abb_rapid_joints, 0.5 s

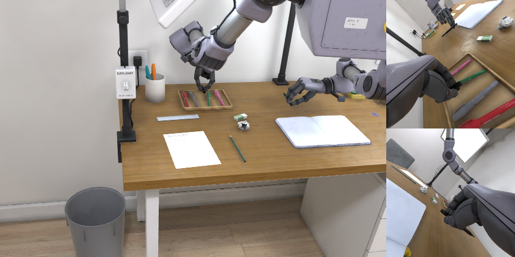R joints 18 -5 67 73 -94 -100, 434 12 794, -4 67 -74, -15 73 66, 5, tips 15 36 124, 21 57 125, 5 56 125, -12 43 56, -28 40 51. L joints 30 21 60 56 -93 -91, 521 358 793, 0 0 -100, -15 99 0, 10, tips 15 -32 125, 21 -57 125, 5 -56 126, -12 -43 56, -28 -41 51. Torso joints 566. Base. Camera -1018 391 1479, 87 0 -50, 3 -100 5
T_ROB_R: MoveAbsJ [17.8,-5.0,66.8,73.5,-94.2,-100.4], vmax, fine, tool0;
T_ROB_R: g_MoveTo 5.3;
T_ROB_R: Set_thumb [15.1,36.0,124.3];
T_ROB_R: Set_index [21.3,56.9,125.4];
T_ROB_R: Set_middle [5.0,55.8,124.8];
T_ROB_R: Set_ring [-11.7,42.6,56.0];
T_ROB_R: Set_little [-27.8,40.3,50.7];
T_ROB_L: MoveAbsJ [29.8,21.4,60.2,55.6,-92.6,-90.6], vmax, fine, tool0;
T_ROB_L: g_MoveTo 9.7;
T_ROB_L: Set_thumb [14.8,-32.0,124.6];
T_ROB_L: Set_index [21.3,-57.3,125.3];
T_ROB_L: Set_middle [5.0,-56.3,125.9];
T_ROB_L: Set_ring [-11.8,-43.1,56.1];
T_ROB_L: Set_little [-27.9,-40.7,50.7];
Set_torso [565.7];
Set_base [0.0,0.0,0.0];

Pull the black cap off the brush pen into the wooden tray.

T_ROB_R: g_MoveTo 0.0;
T_ROB_R: Set_thumb [16.2,45.2,121.5];
T_ROB_R: Set_index [21.3,52.5,124.0];
T_ROB_R: Set_middle [5.0,51.0,123.2];
T_ROB_R: Set_ring [-11.5,41.8,56.6];
T_ROB_R: Set_little [-27.5,39.9,51.1];
T_ROB_L: MoveAbsJ [31.0,21.3,55.6,55.0,-90.9,-93.7], vmax, fine, tool0;
T_ROB_L: g_MoveTo 0.0;
T_ROB_L: Set_thumb [15.7,-41.3,122.3];
T_ROB_L: Set_index [21.3,-53.0,123.9];
T_ROB_L: Set_middle [5.0,-50.3,122.9];
T_ROB_L: Set_ring [-11.6,-42.7,56.5];
T_ROB_L: Set_little [-27.7,-40.8,50.6];
Set_base [-0.1,0.1,0.0];
